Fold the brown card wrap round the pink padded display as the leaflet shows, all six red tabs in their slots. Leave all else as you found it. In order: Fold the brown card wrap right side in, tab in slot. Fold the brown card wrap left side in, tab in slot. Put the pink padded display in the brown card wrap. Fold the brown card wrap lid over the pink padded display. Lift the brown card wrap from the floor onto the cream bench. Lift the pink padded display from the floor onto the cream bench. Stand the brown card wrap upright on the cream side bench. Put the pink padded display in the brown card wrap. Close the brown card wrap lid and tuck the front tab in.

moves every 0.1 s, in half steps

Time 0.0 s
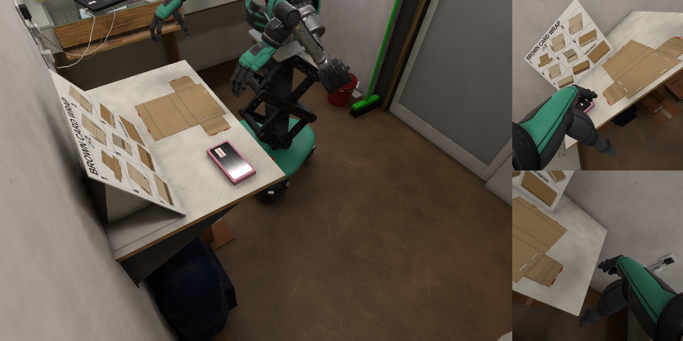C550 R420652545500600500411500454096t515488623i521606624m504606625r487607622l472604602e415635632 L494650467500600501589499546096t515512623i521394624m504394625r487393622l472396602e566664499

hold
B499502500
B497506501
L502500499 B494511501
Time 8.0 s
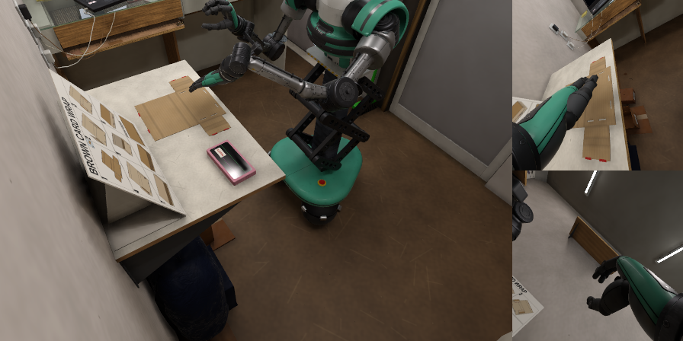C550 R458623517421490440521403488036t515521624i524573625m506572625r490540566l479539560e517701611 L468671474501600500579500439030t555396574i527356596m505346602r482355598l460377585e561657462

R485512519464484447500e521510493 L478516510501508502500
R483518523459484441500e512504500 L482518510501506502500
R476530531448482426500e510506506 L488528507
R473540535436480416500e515506506 L495526503
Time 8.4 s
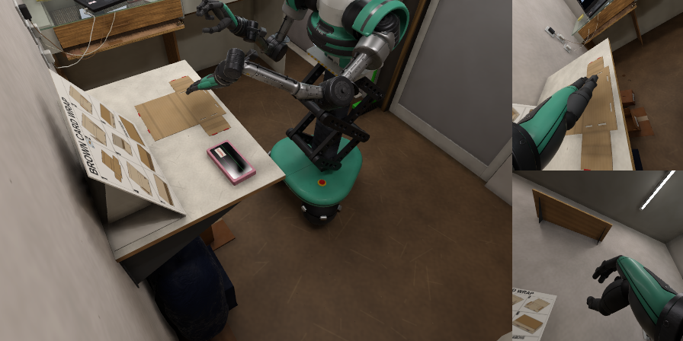C550 R455627521427502432481403517036t515521624i524573625m506572625r490540566l479539560e520703612 L465675476500600501577500436030t555396574i527356596m505346602r482355598l460377585e558657464

R476550536433482414500e516506505 L500514500
R481556533431486415500e518506504 L502502499
R486564533429490416500e511504508
R490572533429494416500e510504510
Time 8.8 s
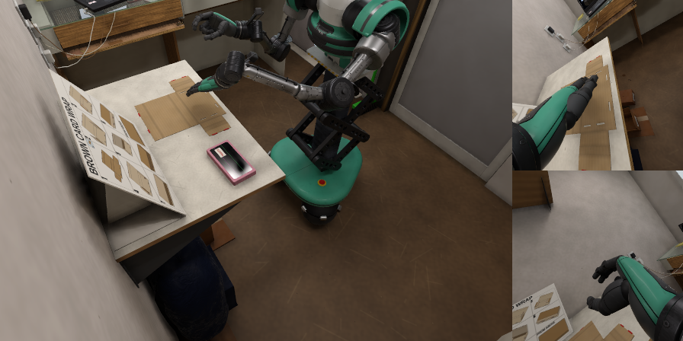C550 R451641529439504421427459554036t515521624i524573625m506572625r490540566l479539560e524704613 L465677476500600501577500437030t555396574i527356596m505346602r482355598l460377585e559658465

R495578532430500417500e513504507
R501574527436504423500e517504502
R507564521449506436500e512502500
R511554517458508448500e506502503 L500500500
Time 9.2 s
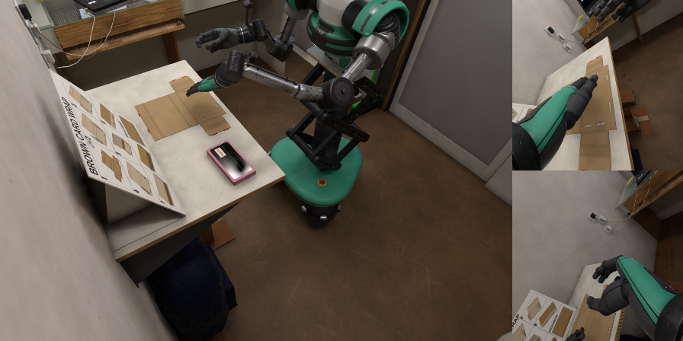C550 R451655535438500421424524560036t515521624i524573625m506572625r490540566l479539560e527705615 L465677476500600501577500437030t555396574i527356596m505346602r482355598l460377585e559658465

R513552516463508452500e510504501
R516558516460512447500e537510484
R528572521452518433500e573516463
R539578522449522427500e590514451
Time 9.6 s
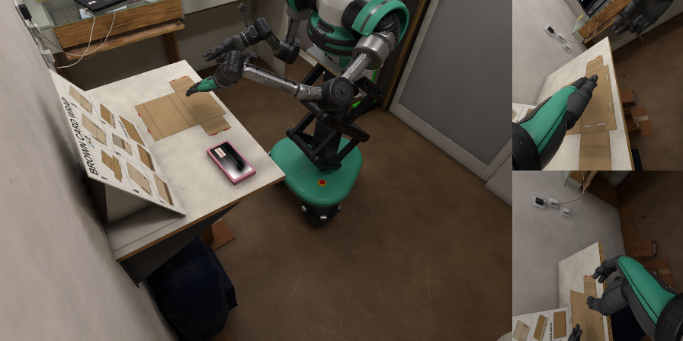C550 R456669539431502428450570551036t515521624i524573625m506572625r490540566l479539560e535707612 L465677476500600501577500437030t555396574i527356596m505346602r482355598l460377585e559658465

R542572518456522435500e569508464
R532552512470518453500e532502487
R515526506487508475500e506500499
Re498500501
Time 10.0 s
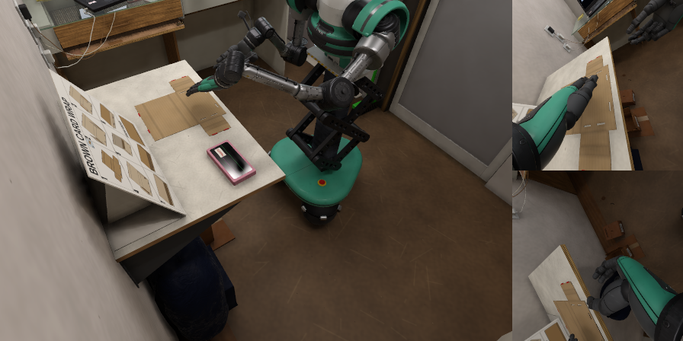C550 R461679541425509434477589539036t515521624i524573625m506572625r490540566l479539560e544708608 L465677476500600501577500437030t555396574i527356596m505346602r482355598l460377585e559658465

hold
hold
hold
L490526499
L481550499500498500500
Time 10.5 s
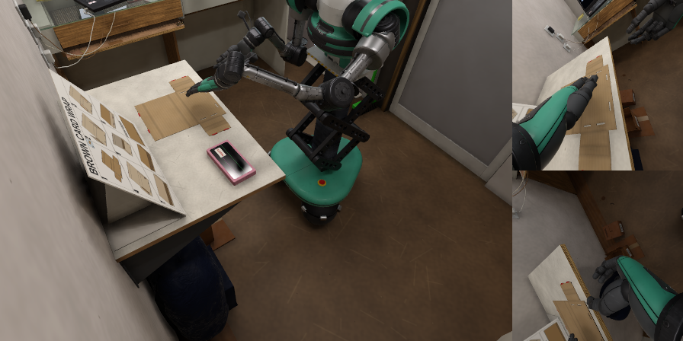C550 R461678541426510434477589539036t515521624i524573625m506572625r490540566l479539560e544708608 L464679475500600500577501437030t555396574i527356596m505346602r482355598l460377585e558658465

L484556500
L493540499
R501498502 L500530500
L504520503
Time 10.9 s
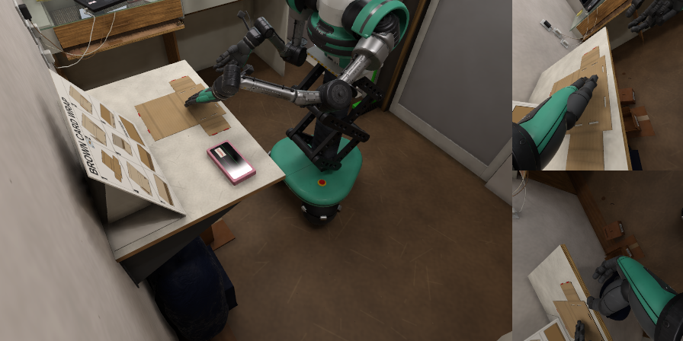C550 R461679541426510434477589539036t515521624i524573625m506572625r490540566l479539560e544708608 L462688476500600501578500437030t555396574i527356596m505346602r482355598l460377585e558662467

L518512508
R497502499 L534508516
R489508492 L543506520
R479514486 L544504522498500496500
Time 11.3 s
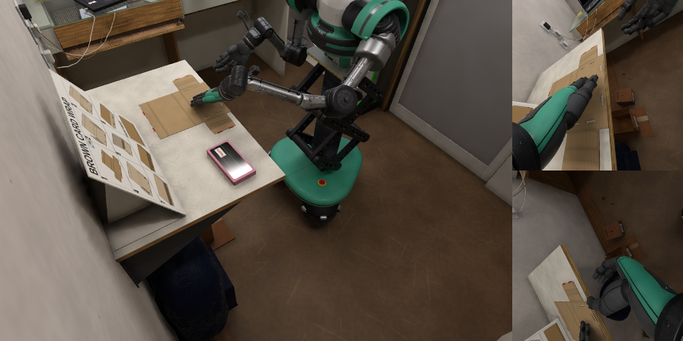C550 R460679541426510434477589539036t515521624i524573625m506572625r490540566l479539560e544708608 L468689478499600501578502437031t555396574i527356596m503344598r482355597l460377585e564666464

R474518485500498500500 L541504521498500496500m501504504
R474518487 L537506518m502504505
R484510491 L531506515m502506506
L525504512m502505506
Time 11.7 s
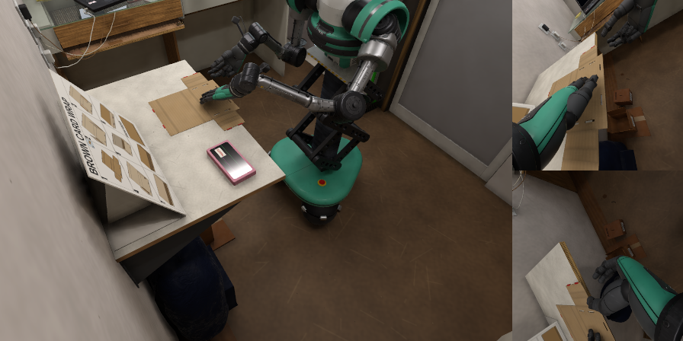C550 R455683538426510433476589539036t515521624i524573625m506572625r490540566l479539560e542708606 L475690482498600501578502438031t555396574i526356596m503344598r482355597l460377585e571670462

L517504507i500501501m502506507
Lm503505506
Lm503506507
Lm503506508
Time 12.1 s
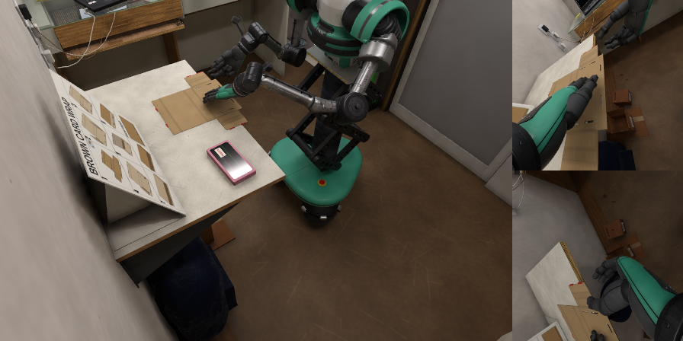C550 R455682538426510433476589539036t515521624i524573625m506572625r490540566l479539560e542708606 L477689483498600501578502438031t555396574i527357597m504344598r482355597l460377585e572670462

Lm503507508
Lm503508509
R497500499t500503500i500497500m500497500 Lm503509509
R485502492t500505500i500495500m500495500e485498497 L503510501m503509509
R473502483500498500500t500505500i500495500m500495500e476496490 L503512501m503509509
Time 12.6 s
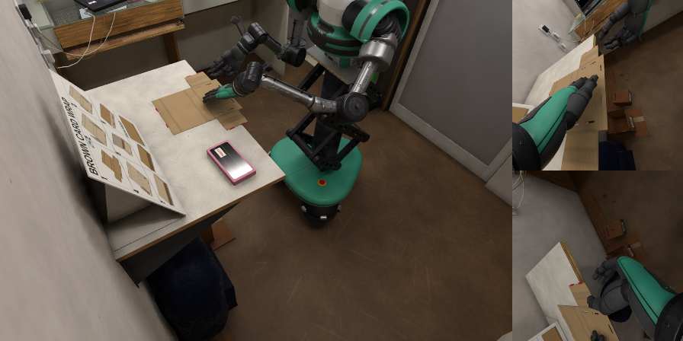C550 R454683537426510433476589539031t515524624i524570625m506570625r490540566l479539560e541707606 L477689483498600501578502438030t555396574i526357597m504345600r482355598l460377585e572670462

R466504480t500504500i500495500m500496500e474496485 L502514499
R468502479t500506499i500497499m500497499r500500499l500500499e477496483 L502516499
R473494483t500501500i500498500m500499500r500500499
R482484487500498500500t500504499i500498499m500498499
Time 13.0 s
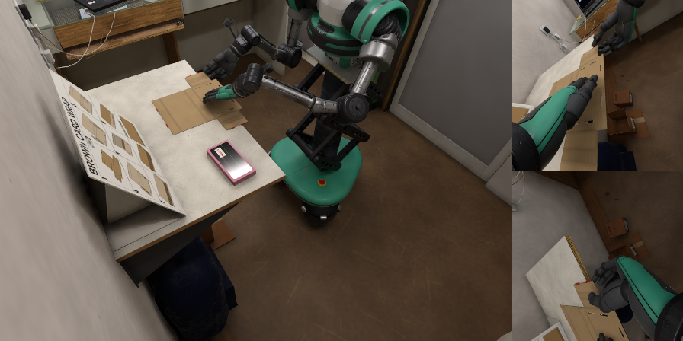C550 R448683534427510433476589539021t515529624i524566625m506565625r490540566l479539559e536706602 L476690483497600502578503438031t555396574i527357597m504344599r482355597l460377585e573671462

R493478490503498501500t500508498i499495499m500495499r500501498l500500498
R501476493t500499500i500500501m500500501r500500501l500500501 Lm502509511
R503484494m500502501
Ri500502501 Lm502511512
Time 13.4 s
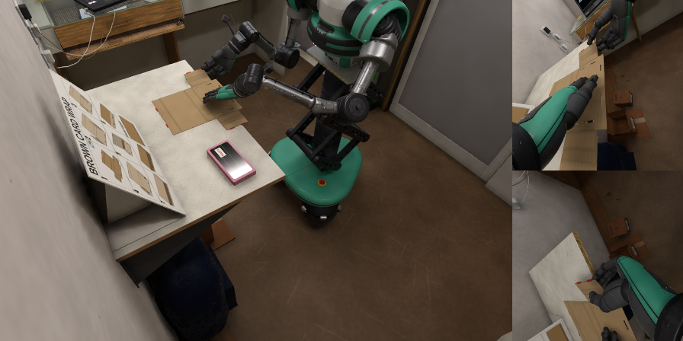C550 R447678532427510432475588540020t515530624i524566626m506564625r490540566l478539559e533705599 L476690483497600502578504438031t555396574i527357597m504344599r482355597l460377585e573671462

Li500501501m503510511
hold
Lm502511512
Ri500499499 Li500501502
Rt500504500i500498499m500495500
L503514501i500500501
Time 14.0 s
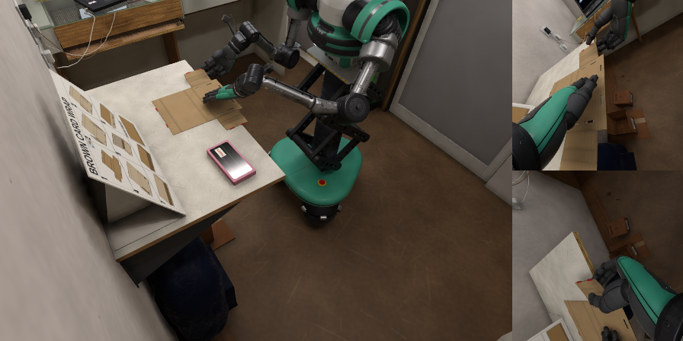C550 R447678532427510432475588540021t515529624i524566625m506565625r490540566l478539560e533705599 L476690483496600502578504438030t555396574i527357597m504345600r482355597l460377585e573671462

Ri500499500m500495500
Rt500503500m500500499 Li500500499m502512512
hold
Rt500503501 Li500501501
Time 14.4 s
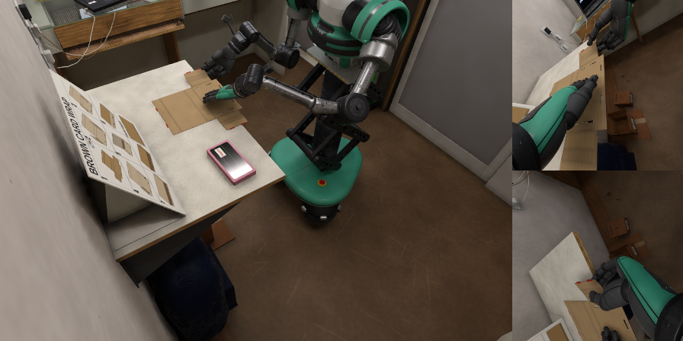C550 R447678532427510432475588540015t515533624i524565625m506562625r490540566l478539560e533705599 L476690483496600502578504438030t555396574i527357598m504345600r482355597l460377585e573671462

Rt500503500 Li500499499m502514513
Rt500504500m500501500 Lm502515514
Rt499505500 Li500499498
Li500499498
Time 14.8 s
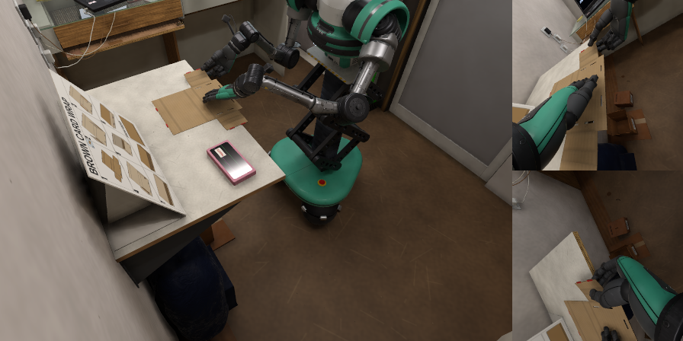C550 R447678532427510432475588540012t515538624i524565625m506563625r490540566l478539560e533705599 L476690483496600502578505438030t555396574i527357598m504346601r482355598l460377585e573671462

Rt500504500
Rt500502500i500499500
Rt501507497i500495499m500497499r500500499l501500499 Li501498497m503515514
Rt502516493i499490497m500492497r500500497l501500497
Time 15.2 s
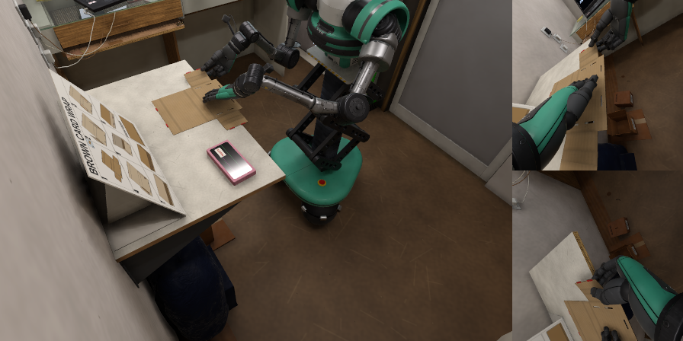C550 R447678532427510432475588540007t515542624i524565625m506563625r490540566l478539560e533705599 L476690483496600502578505438030t555396574i526357598m504346601r482355598l460377585e573671462

Rt503525487i498486495m500488495 Li501498496m503515515
Rt503521488i498488495m499489495r500500497l501500497 Li501498496
Ri498488495r500500497l501500498 Li500498495m502516515
Rt502519490i498488496r500500497l501500498 Li500497494
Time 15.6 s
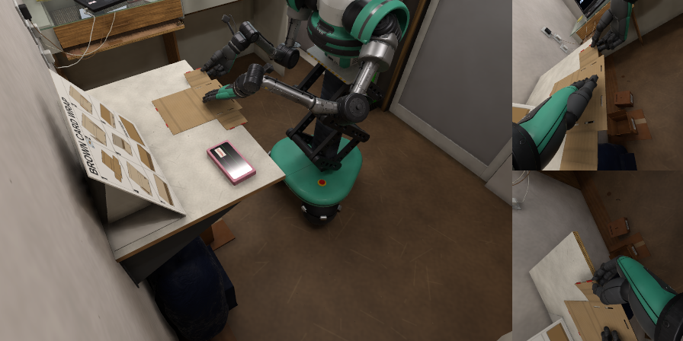C550 R447678532427510432475588540000t516549621i523561624m506559623r490540562l479539556e533705599 L476690483496600502578505438030t555396574i527356597m505346601r482355598l460377585e573671462

Rr500500497l500500498 Li500498496
Rr500500497l500500498 Li500500501
Ri499487496m500490496l500500498 Li500502504
Li500502503
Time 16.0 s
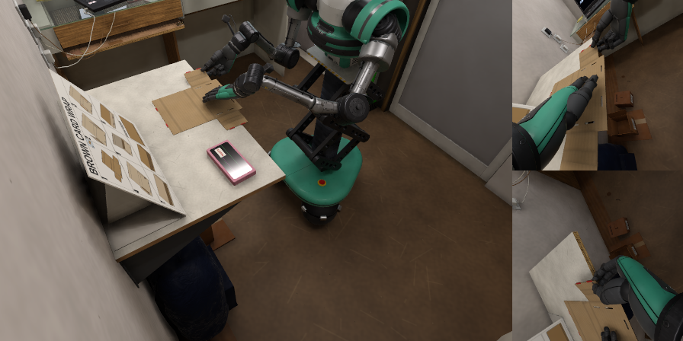C550 R447678532427510432475588540000t516549621i523561625m505559623r490540559l479540554e533705599 L476690483496600502578505438030t555396574i527355595m504346602r482355598l460377585e573671462

Rr500501498l500501498
hold
Rt502521489m500490495 Lm502516515
Rr499501499l500501499
hold
R501500497515500510500
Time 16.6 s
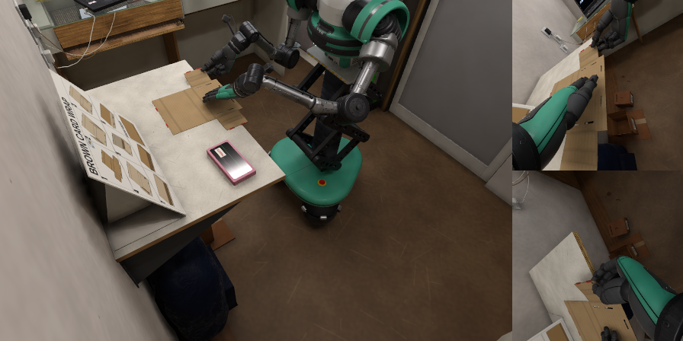C550 R447678532427510432475588540000t516548621i524561625m506559624r490541557l478541551e533705599 L476690483496600502578505438030t555396574i527356596m504346601r482355598l460377585e573671462

R502502495540502528500r500502499e475498521
R504504491559502541500 Lm502517515
R506506490566500546500e459494529
R506508490567500548500e460492531
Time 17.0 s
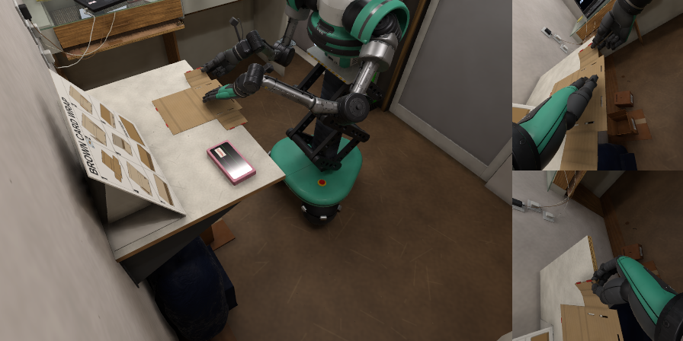C550 R448679531423516438457560568000t517548622i524561625m506558623r490543556l478541551e527704604 L476690483496600502578505438030t555396574i527356596m504347602r482355598l460377585e573671462

R505508488565498549500i497486494e463490532
R507508487563496550500e464490531
R507508487565496549500e464488531
R507510487564494547500e464486533
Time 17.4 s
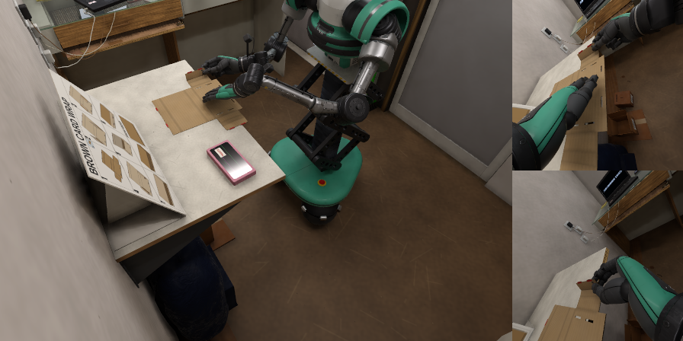C550 R449680530419516444445513583000t517549621i523562625m506558623r490543556l478541551e519702610 L476690483496600502578505438030t555396574i527356596m504347602r482355598l460377585e573671462

R507508487566490546500t500519490
R506510490568488545500
R506510490567488543500 Lm503516515
R507502487567490548500e463474541
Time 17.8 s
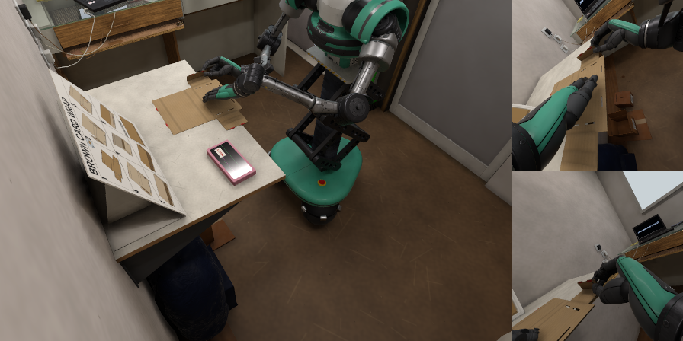C550 R450681528416516447447450569000t516549621i523562625m506559623r490543556l478541551e512699619 L476690483496600502578505438029t555396574i527356596m504347602r482355598l460377585e573671462

R510488481570492553500e456468536
R514480476573492558500
R516480471574492560500 Lm503515514
R517484468575490559500
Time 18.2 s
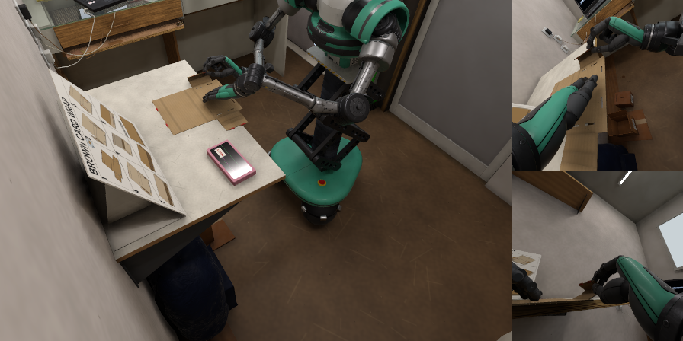C550 R452678526414510451470411535000t515549621i523561625m506560623r490543556l478541551e504692626 L476689483495600502578505438029t555396574i527356596m504348603r482355598l460377585e573671462

R519490467575488559500
R519498467577488554500
R518506470581490549500e464448542
R515512478585494543500e468446545 Lm502515513
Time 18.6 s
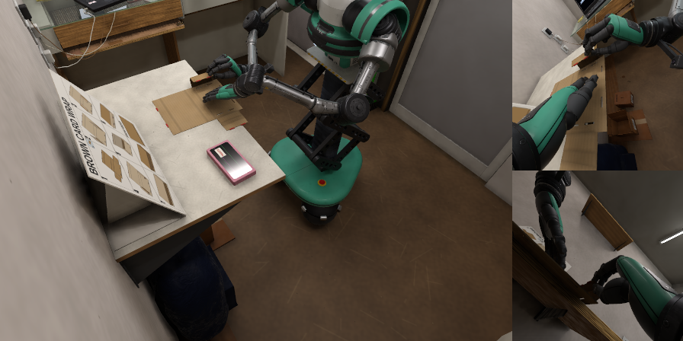C550 R456676518414504449511405472000t515549622i523561624m506559623r490543556l478541551e497683634 L476690483495600503578505438030t555396574i527356596m505347602r482355598l460377585e573671462

R508514486588498536500e473448542
R505516493585504531500e480452534
R503514496582506528500e477454521
R500514500574508523500e475456509
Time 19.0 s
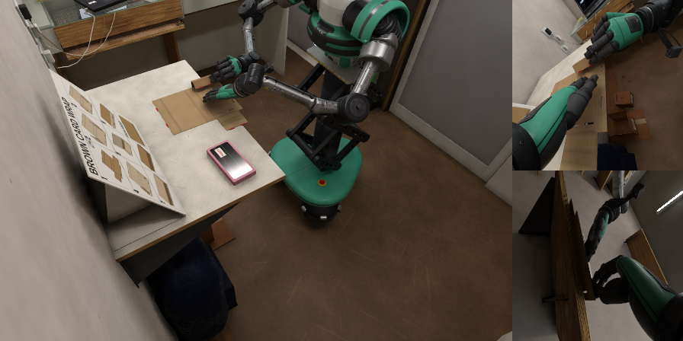C550 R457679517411511456527436428000t515548622i523561624m506559623r490543556l478541551e492673640 L476690483496600503578505438029t555396574i527356596m505347602r482355598l460377585e573671462

R499516503566510521500e473460496
R499512503548508517500 Lm502515514
R498508501524504507500t502521489i499488496m500490497
hold
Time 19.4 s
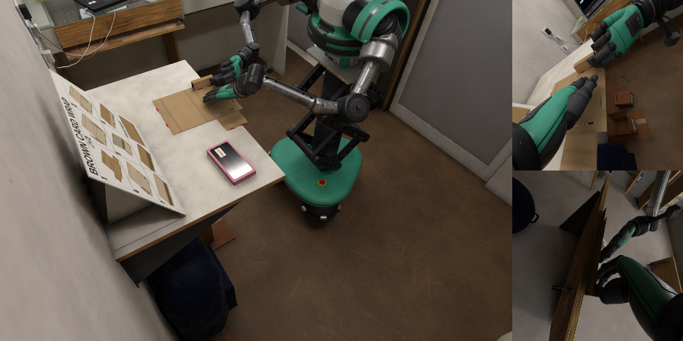C550 R457680517406514467528474408000t515548622i523561624m506559623r490543556l478541551e488667639 L476690483496600502578505438030t555396574i527356596m505347602r482355598l460377585e573671462

Lm502514514
R496510502
R498508501t500511495i499493498m500495498
R503504496t499500500i499500500m499500500
R510500497t500499500i500501500m500501500
